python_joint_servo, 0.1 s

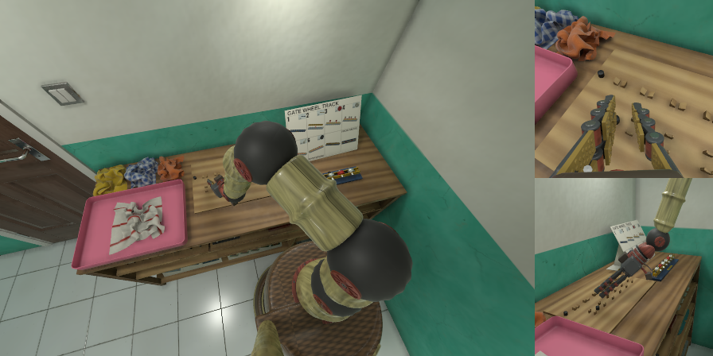R joints -29 8 60 94 2 -29 -1, 584 300 88, 65 34 -68, 47 -89 1, 23. Torso joints 257. Base. Camera 42 178 933, 50 -13 -85, -25 -97 0
arm.servo_j([-0.503, 0.131, 1.050, 1.639, 0.037, -0.510, -0.023])
arm.gripper.move(0.023)
torso.move(0.257)
base.move(0.000, 0.000, 0.000)

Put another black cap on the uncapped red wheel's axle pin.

arm.servo_j([-0.519, 0.197, 1.094, 1.582, 0.009, -0.629, 0.000])
